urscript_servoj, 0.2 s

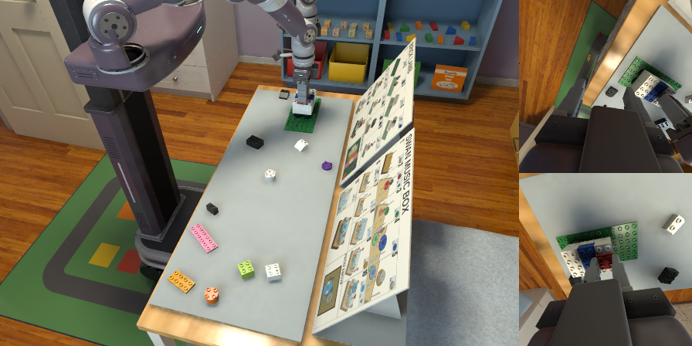R joints -41 71 19 50 -1 40 41, 448 150 100, 1 0 -100, 2 -100 0, 25. L joints 20 40 35 86 0 19 0, 420 322 145, -1 0 -100, 34 -94 0, 72. Torso joints 821. Base. Camera 674 -967 873, -24 67 -70, 96 28 -6
servoj([-0.7215, 1.2344, 0.3295, 0.8728, -0.0111, 0.6927, 0.7069]) # right
rq_move(188) # right
servoj([0.3517, 0.7065, 0.6123, 1.5028, 0.0013, 0.3274, -0.0050]) # left
rq_move(61) # left
set_torso([0.821])
set_base([0.000, 0.000, 0.0000])

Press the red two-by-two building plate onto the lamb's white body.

servoj([-0.7193, 1.2408, 0.3272, 0.8683, -0.0108, 0.6966, 0.7048]) # right
rq_move(255) # right
servoj([0.3505, 0.7060, 0.6121, 1.5030, 0.0003, 0.3279, -0.0027]) # left
